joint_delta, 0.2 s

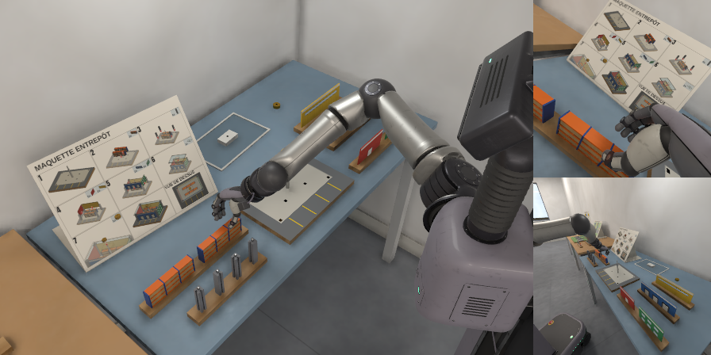R joints 111 60 46 106 -133 -43 109, 561 -229 833, 18 29 -94, 85 -53 0, 30, tips 13 19 104, 18 62 105, 3 63 105, -10 64 102. Torso joints 714. Base. Camera 310 604 1809, 12 -71 -69, -99 -16 -1

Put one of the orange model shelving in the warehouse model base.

R478493500490477510521506t500496500i500502500m500500500r500501500 B500500500
